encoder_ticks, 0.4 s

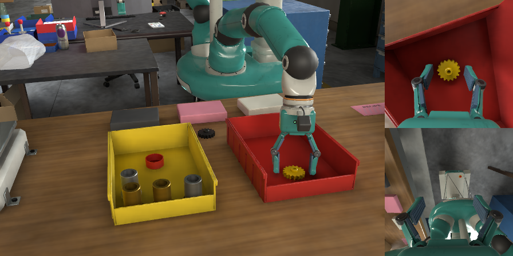R joints -45 39 69 -14 87 47, 431 83 266, 0 0 -100, 0 -100 0, 96. L joints 88 49 36 4 62 -19, 100 859 21, 8 23 -97, 94 -34 0, 65. Torso joints 530. Camera 451 1553 484, -16 -89 -43, -98 19 -3
1540,2490,2830,1887,3036,2586,96,3047,2602,2462,2092,2749,1827,65,530

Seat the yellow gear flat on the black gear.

1540,2490,2830,1887,3036,2586,96,3047,2602,2460,2092,2751,1828,40,530
